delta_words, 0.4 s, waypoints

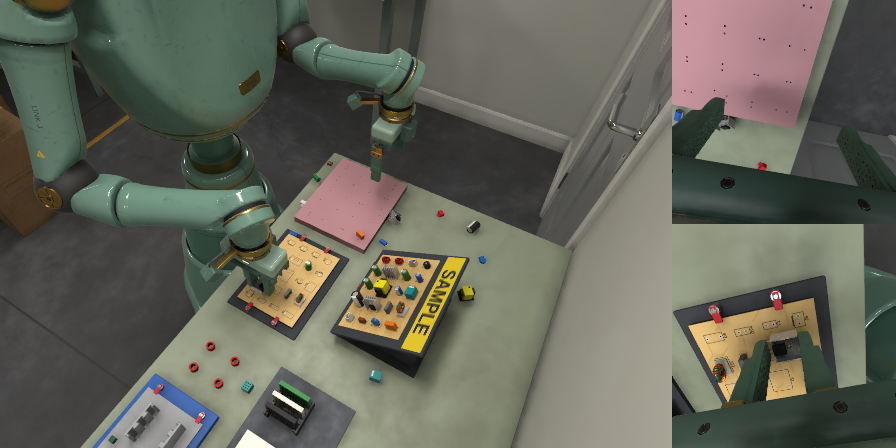R -132 745 441, 0 100 -2, -86 1 50, 28. L 124 688 726, 0 100 0, 51 0 86, 110. Base. Camera 1585, 1 79 62, 100 -1 0

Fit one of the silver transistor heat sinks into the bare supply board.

R down 6 tipaway 0 close 3 L right 0
